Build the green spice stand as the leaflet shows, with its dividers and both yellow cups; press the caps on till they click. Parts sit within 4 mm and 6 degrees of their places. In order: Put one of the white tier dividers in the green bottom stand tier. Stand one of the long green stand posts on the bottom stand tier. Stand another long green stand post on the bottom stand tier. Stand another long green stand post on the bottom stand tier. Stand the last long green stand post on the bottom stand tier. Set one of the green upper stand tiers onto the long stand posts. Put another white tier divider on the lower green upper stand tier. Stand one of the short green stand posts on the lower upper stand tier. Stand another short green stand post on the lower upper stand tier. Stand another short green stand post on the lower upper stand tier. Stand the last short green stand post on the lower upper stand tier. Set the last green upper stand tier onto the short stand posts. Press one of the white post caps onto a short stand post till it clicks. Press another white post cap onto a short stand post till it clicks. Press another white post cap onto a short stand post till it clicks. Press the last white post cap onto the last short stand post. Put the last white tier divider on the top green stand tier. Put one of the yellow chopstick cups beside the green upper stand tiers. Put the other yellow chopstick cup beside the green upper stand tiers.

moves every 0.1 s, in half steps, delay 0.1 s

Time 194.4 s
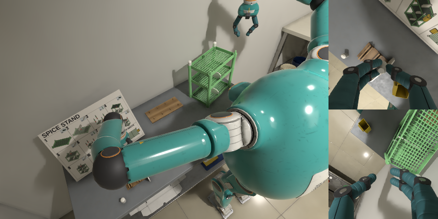C550 R587628478500600500404500526028t500477645i512522646m488522647e656592461 L436690350497599490528511595006t500512644i512490645m488487646e459599292

L569458568
L570458566498498498500
L572458566t500479489i500516493m500521491e480506546
L572458566500500498500t500482491i500514494m500518492
L572458566
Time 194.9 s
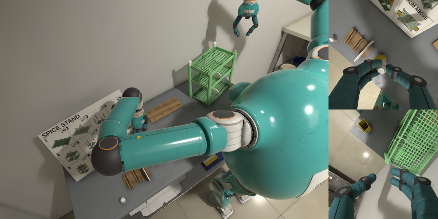C550 R587628478500600500404500526028t500477645i512522646m488522647e656592461 L456677369497599489527511596007t500512644i512490646m488487647e454600302

L572460564
L572458566
L574460565
L574460563e492500587
L576460565e499494593
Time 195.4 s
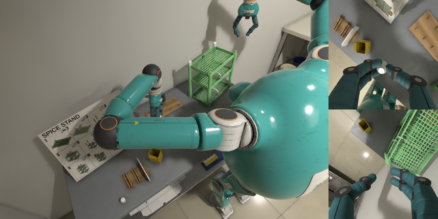C550 R587628478500600500404500526028t500477645i512522646m488522647e656592461 L477666386498599489527511596007t500513644i512490646m488487647e450602323

L576462563500498498500
L576460563
L576462563
L578464565
L578464565
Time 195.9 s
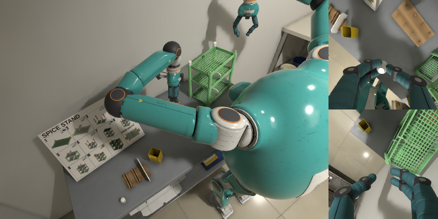C550 R587628478500600500404500526028t500477645i512522646m488522647e656592461 L498655404498599489527511596007t500513644i512490646m488487647e455600350

L578464563
L578466563498500498500e549476590
L578468563
L580470565
L580472565
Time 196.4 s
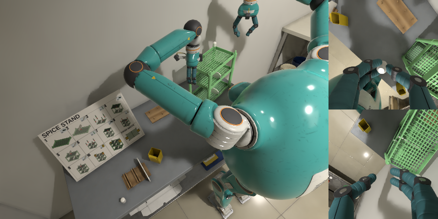C550 R587628478500600500404500526028t500477645i512522646m488522647e656592461 L520646421499599488526512596007t500513644i512490646m488487647e469595375

L578478565t500480490i500515493m500520491
L574486565t500477488i500518492m500522490
L568496560500498500500t500475486i500520490m500524488
L548510542t500474484i500521489m500525487
L526518524t500474485
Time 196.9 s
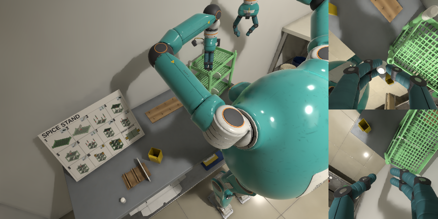C550 R587628478500600500404500526028t500477645i512522646m488522647e656592461 L539644437498599487526513596006t500512644i512490645m488487647e488594391

L509512511t500476487i500518491m500523489
Lt500482491i500514494m500519492
L500500500502500498500m500518492
hold
hold
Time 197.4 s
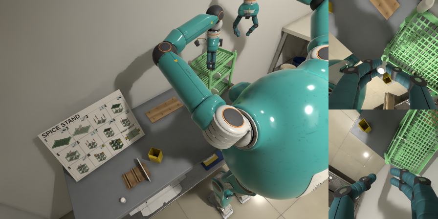C550 R587628478500600500404500526028t500477645i512522646m488522647e656592461 L541645438499599488526512596007t500513644i512490646m488487647e489595392

hold
L498506500
L498510500498500502500
L498512502
L498510502498500500500
L498512500498500500500
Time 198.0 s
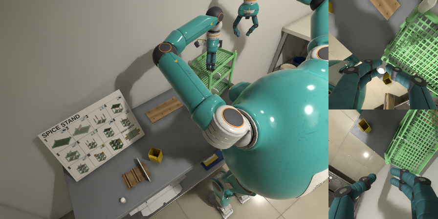C550 R587628478500600500404500526028t500477645i512522646m488522647e656592461 L540647439499599487526513596007t500513644i512490646m488487647e489595393

L500512500
L500510500
L500510500
L500512500
L500512500
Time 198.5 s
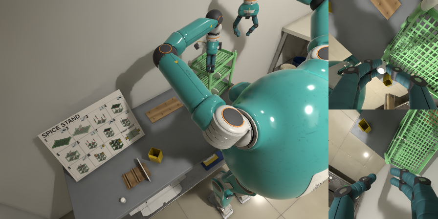C550 R587628478500600500404500526028t500477645i512522646m488522647e656592461 L540651439498599486526514596007t500513644i512490646m488487647e489598393

L500510500
L500510500
L500512500
L500512500
L500508500
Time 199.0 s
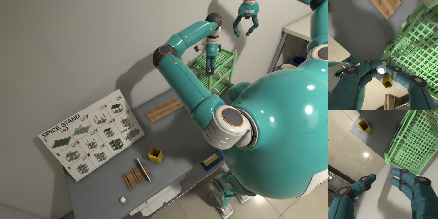C550 R587628478500600500404500526028t500477645i512522646m488522647e656592461 L540653439499599486526514596007t500513644i512490646m488487647e488599393

L500508500t500479489i500516492m500521490
L498506500t500476488i500519491m500523489
L498502500t500474485i500520489m500525487
hold
hold
L500500500i500520490
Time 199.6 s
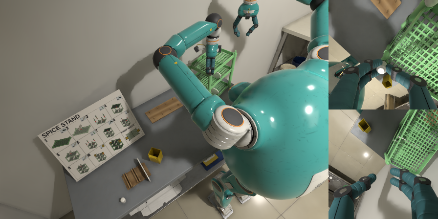C550 R587628478500600500404500526028t500477645i512522646m488522647e656592461 L540654439499599486526514596006t500512644i512490645m488487646e488599393

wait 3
Lt500478488i500517492m500522490
Lt500490496i500507497m500509497
Lt500501500i500499500m500499500
Lt500502500i500498500m500498500
L498500500t500502500i500498500m500498500
L498496500t500499500i500501500m500501500
Lt500502500i500497500m500498500
Lt500508500i500490500m500493499
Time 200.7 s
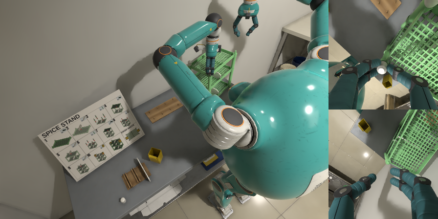C550 R587628478500600500404500526028t500477645i512522646m488522647e656592461 L540653439498599486526514596012t500515644i512488646m488484647e488599393

Lt500510501i500488500m500492499
Lt500506501i500492501m500495500
Li500497501
Lt500499500m500501500
Lt500499500i500501500m500501500
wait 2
R509494507 L500486500
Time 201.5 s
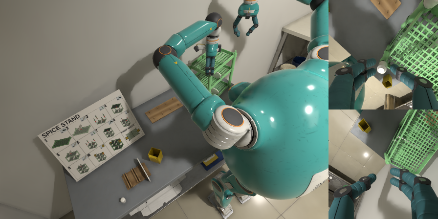C550 R587628478500600500404500526028t500477645i512522646m488522647e656592461 L540653439498599486526514596028t500523645i512477647m488478647e488599393

R522488516 L500470500
R545488530 L500446500
R562496538 L500434500
R551506531 L500442500e511458493
R530514517 L500462500e511458491
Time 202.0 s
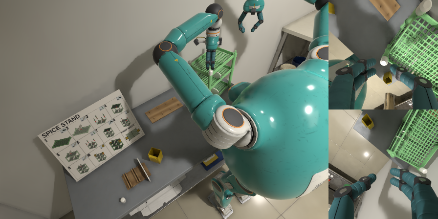C550 R598626485499600500404499526028t500477645i512522646m488522647e663593458 L540641439498599486526514596028t500523645i512478647m488478647e490591392

R511510509500500498500 L500482500
L500494500
hold
L500500500
hold
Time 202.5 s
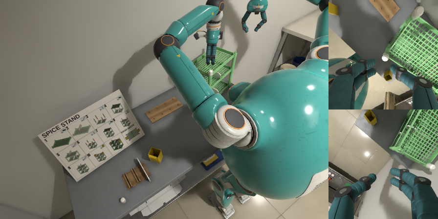C550 R600628486500600500404500526028t500477645i512522646m488522647e664593458 L540637439499599486526514596028t500523645i512478647m488478647e491588391

B496495500
B488487500
B480480500
R512500497 B475474500
B473471500
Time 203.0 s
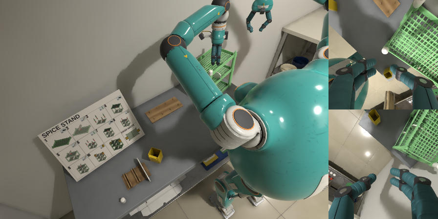C550 R611628484500600500404500526028t500477645i512522646m488522647e675593456 L550637437499599486526514596028t500523645i512478647m488478647e502588389

B474472500
B478477500
B484484500
B492492500
B497495500
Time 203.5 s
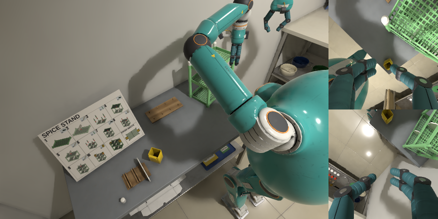C550 R626628481500600500404500526028t500477645i512522646m488522647e689593453 L566637434498599486526514596028t500523645i512478647m488478647e516588386

B495491500
B491486500
B491485500
B494490499
hold
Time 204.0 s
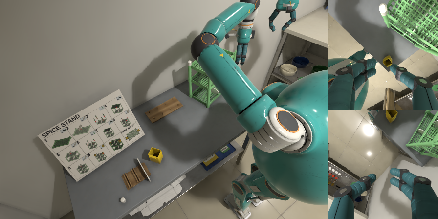C550 R633628481500600500404500526028t500477645i512522646m488522647e696593453 L573637434498599486526514596028t500523645i512478647m488478647e522588386

hold
hold
hold
hold
hold
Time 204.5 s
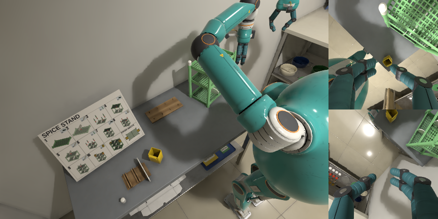C550 R633628481500600500404500526028t500477645i512522646m488522647e697593453 L572637434498599486526514596028t500523645i512478647m488478647e523588386

hold
L487502491t500502500i500498500m500498500
L476502478500502500500t500504500i500496500m500496500
L456510458502504500500
L438518442502506500500i500498500
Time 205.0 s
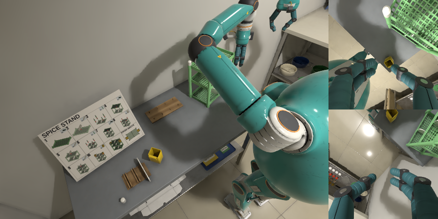C550 R633628481500600500404500527028t500477645i512522646m488522647e697593453 L569637431498599487527513595033t500525645i512475647m488476647e521588384

L426524435500506502500
L423528433500506502500
L425530431500506500500
L423530431500506500500
L423532431500508502500
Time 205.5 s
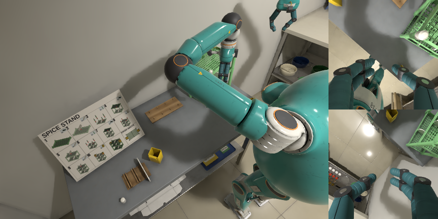C550 R633628481500600500404500527028t500477645i512522646m488522647e697593453 L548645412497599488532512594035t500527645i512474647m488474647e500592367

L423532431500508502500
L425532433500508502500e457510406
L425532433502508502500
L425532431500508502500
L423534431500508502500
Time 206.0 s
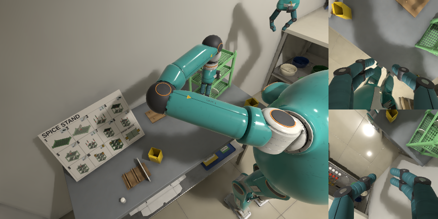C550 R633628481500600500404500527028t500477645i512522646m488522647e697593453 L525655392495599490540511591035t500527645i512474647m488474647e485597336

L423534433500508502500
L423534433502508502500
L423534431502510502500
L425532431500510502500
L425532433500510502500
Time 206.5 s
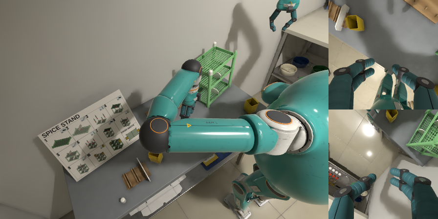C550 R633628481500600500404500527028t500477645i512522646m488522647e697593453 L505663375493599492547510588035t500527645i512474647m488474647e484599312

L423534433502510502500
L423534433502508502500
L425532433500508502500
L425530433500510502500
L423532433502510504500
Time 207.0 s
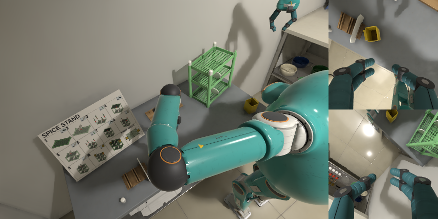C550 R633628481500600500404500527028t500477645i512522646m488522647e697593453 L484672356491599494554510583035t500527645i512474647m488474647e491596289

L423532433502510504500
L423532433502510502500
L423530433502510502500
L423530431502510504500e514500481
L423532431500510504500
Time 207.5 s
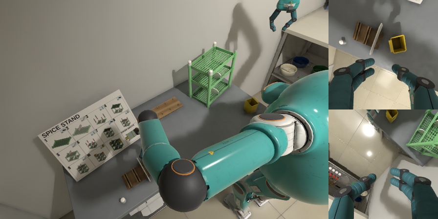C550 R633628481500600500404500527028t500477645i512522646m488522647e697593453 L461682335489599497562510578035t500527645i512474647m488474647e499592277

L423532433502510504500
L423532431500508502500
L423532433500508502500
L425536433502508504500
L426538435502508504500
